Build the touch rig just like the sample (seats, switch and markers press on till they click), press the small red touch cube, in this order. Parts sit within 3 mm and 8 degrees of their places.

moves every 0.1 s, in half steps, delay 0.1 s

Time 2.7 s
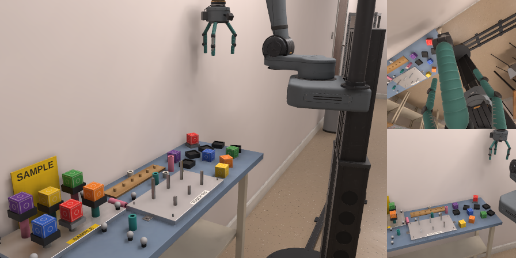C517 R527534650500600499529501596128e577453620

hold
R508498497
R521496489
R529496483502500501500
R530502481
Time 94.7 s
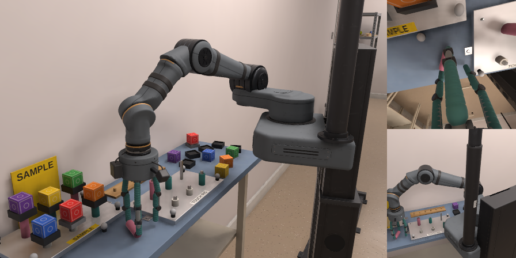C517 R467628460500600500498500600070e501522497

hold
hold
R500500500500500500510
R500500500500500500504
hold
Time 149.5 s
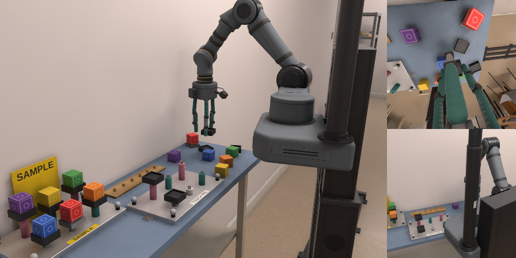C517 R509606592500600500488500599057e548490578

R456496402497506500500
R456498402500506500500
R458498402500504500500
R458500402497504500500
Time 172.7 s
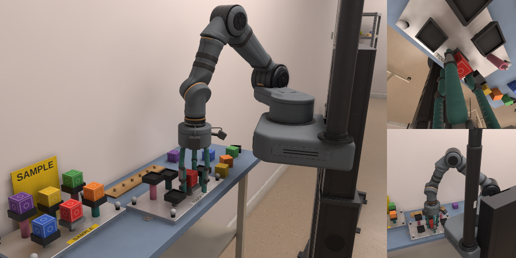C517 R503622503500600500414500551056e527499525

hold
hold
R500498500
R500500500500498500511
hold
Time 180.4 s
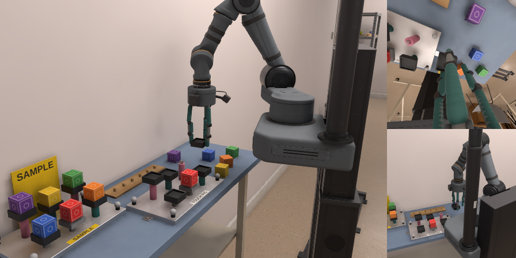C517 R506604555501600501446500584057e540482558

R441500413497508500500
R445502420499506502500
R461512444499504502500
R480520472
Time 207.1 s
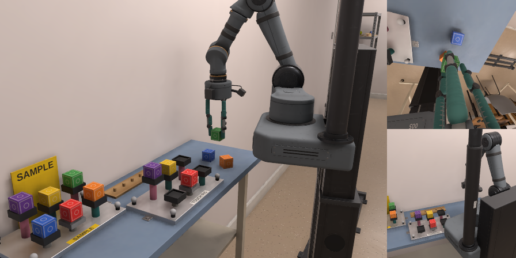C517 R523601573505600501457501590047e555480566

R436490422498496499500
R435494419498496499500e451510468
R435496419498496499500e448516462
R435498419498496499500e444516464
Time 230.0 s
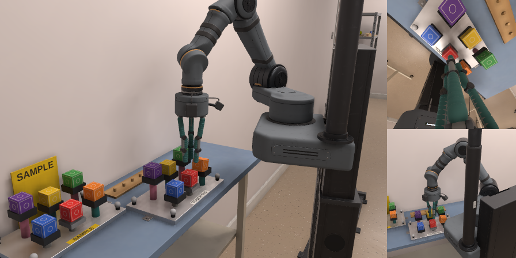C517 R504597511495600491414500551035e543483542

R559502563477502511500e584480558
R538520542485502508500
R518528519492500503500
R505524504
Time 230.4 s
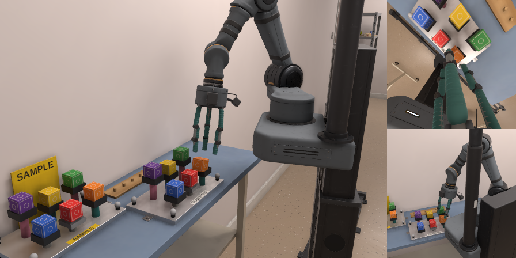C517 R513600521488597479415500552060e554481550

R499512502
hold
hold
hold
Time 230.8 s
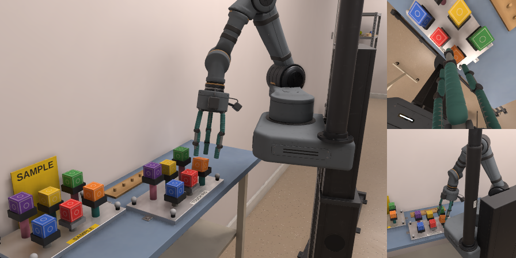C517 R513601521488597479415501552060e553481549

hold
R498518496500502500500
R497534492
R494536492502502501500
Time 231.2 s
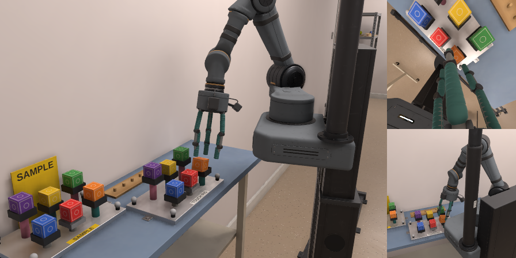C517 R512605520489597479415501553060e550483548

R494530495
R498516499
R500504500
hold
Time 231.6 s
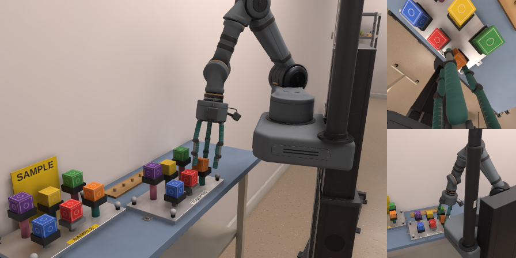C517 R511609520488597480415500553060e548486546

hold
hold
R501500498500500500492
hold
hold
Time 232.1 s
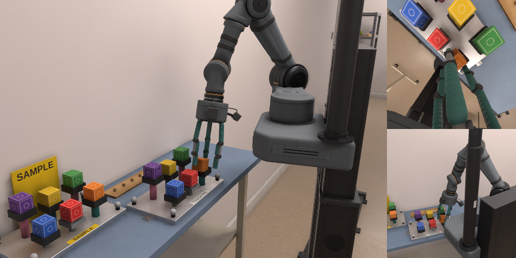C517 R512609519488597480415500553054e548486546

hold
R499500502500500500485
hold
hold
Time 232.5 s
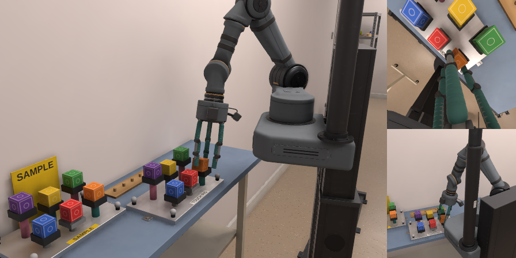C517 R511609520488597480415500553048e548486546

hold
hold
hold
hold
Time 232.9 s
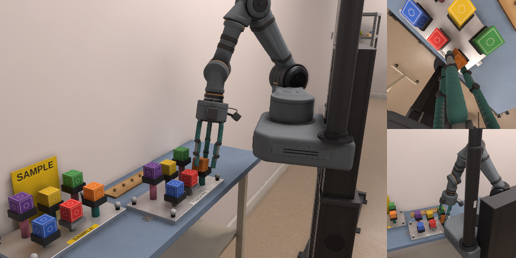C517 R511609520488597480415500553047e548486546

hold
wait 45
R501488498504498495500
R503478500509498489500
R503478503521496479500
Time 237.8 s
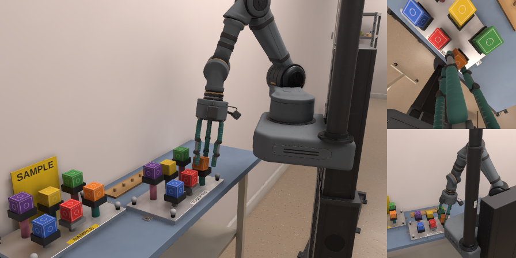C517 R512606520491598482415502552046e546484546

R502480507531496474500
R499492510530498478500
R499510510519498487500
R502514507508498494500
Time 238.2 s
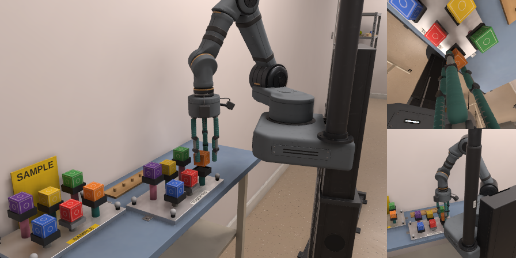C517 R512606521508600501414506551046e536484540

R502508504
R500504500
hold
hold
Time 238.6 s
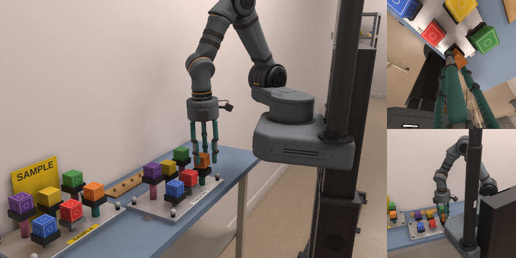C517 R512606521508600501414506551046e535484539

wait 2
R500506500500502500500
R500510500502504501500
R500510500
R498506499499502502500
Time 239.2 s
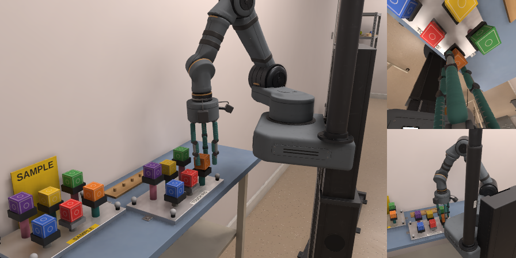C517 R512608521507600502415505552046e534485538

R496502499
R493502499
R496504499498500506500
R500506500498500511500
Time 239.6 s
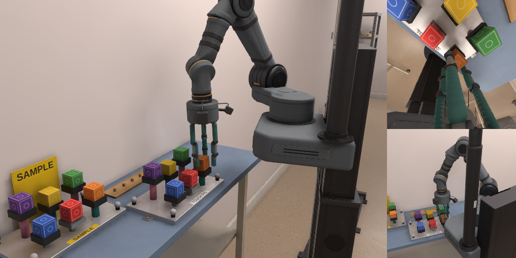C517 R512609521506600500415505553046e534485538

R502508501498498511500
R502508501499498507500
hold
R500502500499500502500
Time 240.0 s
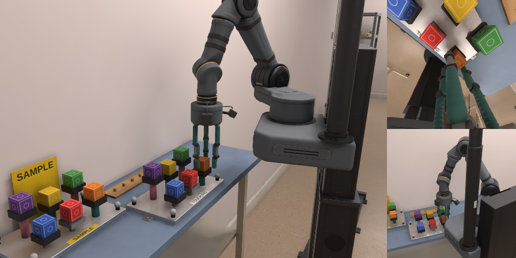C517 R512610521500600500415500553046e537485538

hold
hold
hold
R500502500500500500514
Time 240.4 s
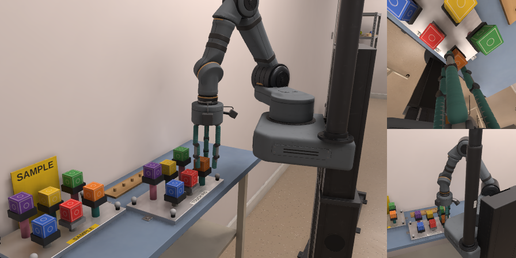C517 R512610521499600499415500553046e537485539

hold
hold
hold
hold
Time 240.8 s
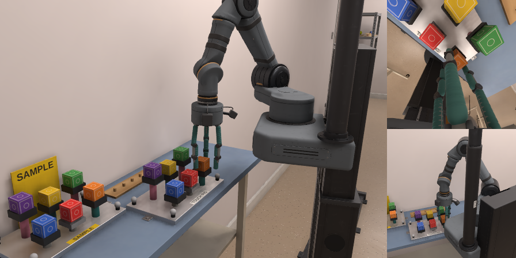C517 R512610521499600499415500553060e537485538

hold
R500484500
R500466500
R495448496
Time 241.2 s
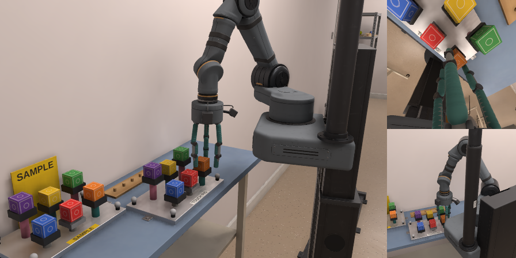C517 R512607521499600499415500553060e539483540

R488440487500500500460
R468458464501500498460
R448486441501500498460
R442512436501500498460
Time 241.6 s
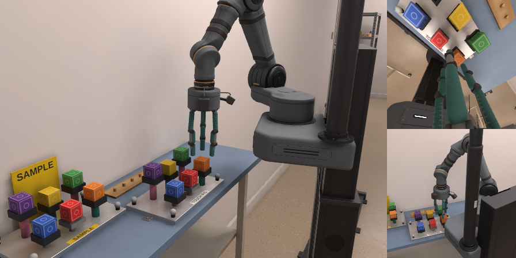C517 R506598514500600499415500553046e538481539

R450526442501500498467
R471530466
R488530487
R497520497
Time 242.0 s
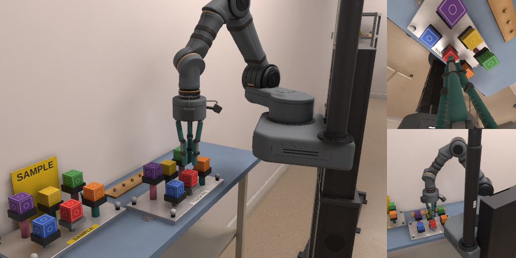C517 R499604506501600500415501553013e529486531

R500510500
hold
hold
R500500500
hold
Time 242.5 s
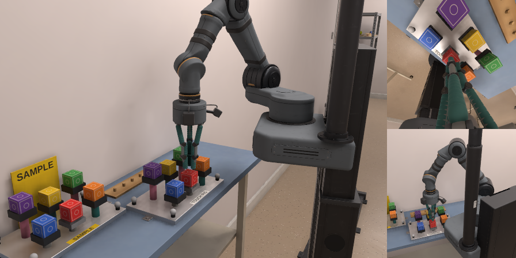C517 R499605506500600500415500553013e529487531

R500502500
R500510500
R500518500
R498520499
R498516499
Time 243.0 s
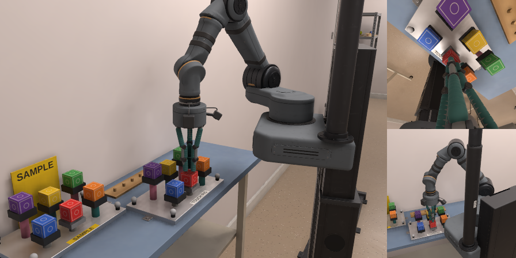C517 R499608506500600500415500553013e527489529

R500512500
R500508500
R500506500
hold
hold
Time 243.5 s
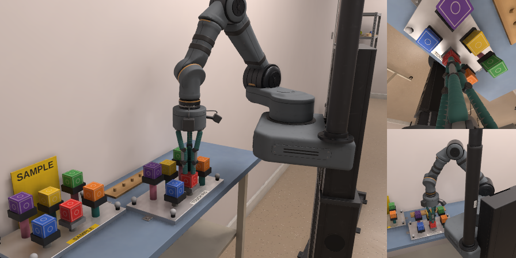C517 R499610506500600500415500553013e526489529

R500482500
R500456500500500500540
R500424500500500500540
R500402500500500500540
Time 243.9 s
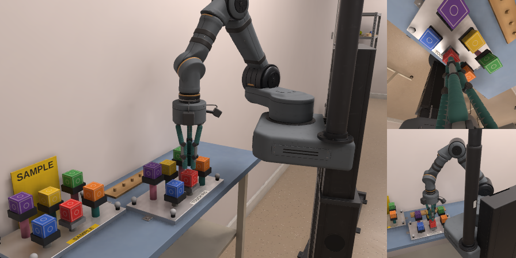C517 R499597506500600499415500553023e531485533

R500394500500500500540
R500398500501500498540
R500416500501500498540
R500442500501500498540
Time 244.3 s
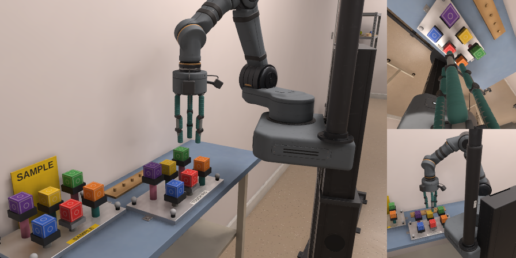C517 R499579506500600499415501552054e539478540

R500470500501500498540
R500490500501500498537
hold
hold
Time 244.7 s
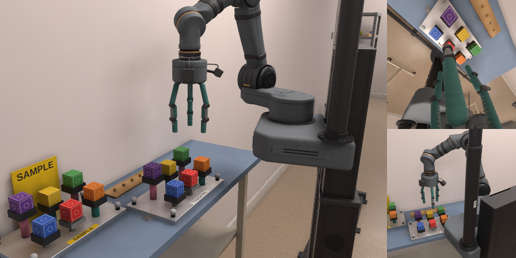C517 R499575506501600499415501552090e540477541

hold
hold
hold
hold
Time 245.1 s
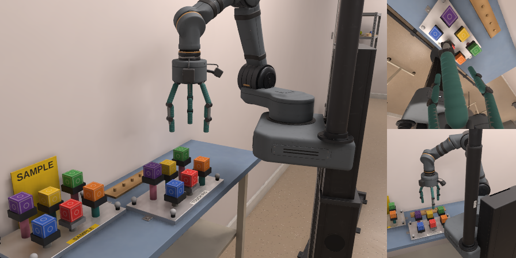C517 R499575506501600499415501552100e540477541

hold
hold
hold
hold
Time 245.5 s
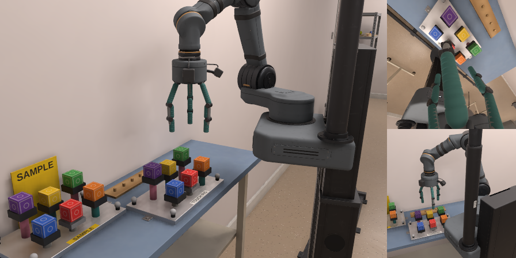C517 R499575506501600499415501552100e540477541

hold
hold
hold
hold
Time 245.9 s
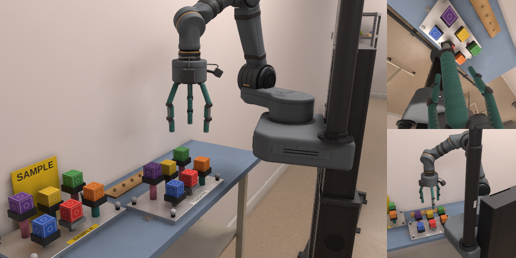C517 R499575506501600499415501552100e540477541

done
